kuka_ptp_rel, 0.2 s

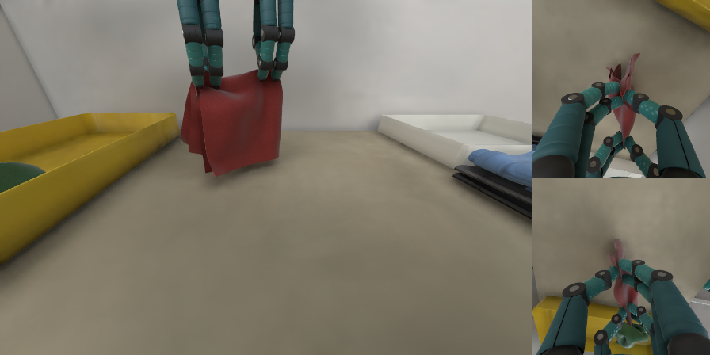R joints 119 39 -69 86 97 -98 -124, 514 -2 162, 0 0 -100, -95 -31 0, 0, tips 0 -11 146, 12 4 146, -12 7 146. L joints 111 53 -63 105 97 -100 -82, 476 82 154, 0 0 -100, 94 34 0, 1, tips 0 12 144, 12 -10 145, -12 -3 146. Torso joints 385. Base. Head 0 29. Camera 187 0 156, 88 0 -48, 0 -100 0

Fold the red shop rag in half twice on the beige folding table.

L: PTP_REL {A1 0.10, A2 0.04, A3 0.08, A4 -0.08, A5 0.11, A6 -0.12, A7 -0.06}
L: GRIP(0.0)
